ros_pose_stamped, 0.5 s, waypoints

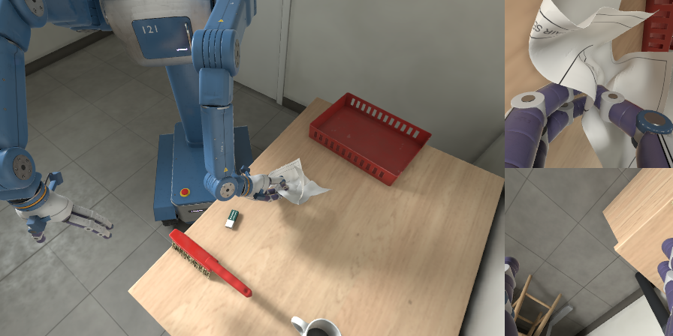R 670 -225 199, 2 0 -100, 0 100 0, 126, tips 0 -75 146, 12 74 147, -12 74 147. L 520 297 41, -21 78 -59, -16 56 81, 0, tips 0 8 146, 12 -4 147, -12 -4 146. Camera 997 153 799, -60 6 -80, 13 99 -2
right_pose: {position: {x: 0.6704, y: -0.2250, z: 0.1985}, orientation: {x: 0.000, y: 1.000, z: 0.001, w: 0.012}}
right_gripper: {position: 0.1261}
right_thumb: {thumb_x: 0.0000, thumb_y: -0.0749, thumb_z: 0.1456}
right_index: {index_x: 0.0115, index_y: 0.0736, index_z: 0.1467}
right_middle: {middle_x: -0.0115, middle_y: 0.0736, middle_z: 0.1467}
left_pose: {position: {x: 0.5195, y: 0.2972, z: 0.0411}, orientation: {x: 0.118, y: -0.882, z: -0.452, w: 0.058}}
left_gripper: {position: 0.0000}
left_thumb: {thumb_x: 0.0000, thumb_y: 0.0081, thumb_z: 0.1465}
left_index: {index_x: 0.0115, index_y: -0.0039, index_z: 0.1470}
left_middle: {middle_x: -0.0115, middle_y: -0.0037, middle_z: 0.1464}

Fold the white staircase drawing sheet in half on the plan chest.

right_pose: {position: {x: 0.6705, y: -0.2250, z: 0.1985}, orientation: {x: 0.000, y: 1.000, z: 0.001, w: 0.012}}
left_pose: {position: {x: 0.5196, y: 0.2972, z: 0.0411}, orientation: {x: 0.119, y: -0.882, z: -0.452, w: 0.058}}
left_thumb: {thumb_x: 0.0000, thumb_y: -0.0226, thumb_z: 0.1268}
left_index: {index_x: 0.0115, index_y: 0.0194, index_z: 0.1334}
left_middle: {middle_x: -0.0115, middle_y: 0.0184, middle_z: 0.1339}
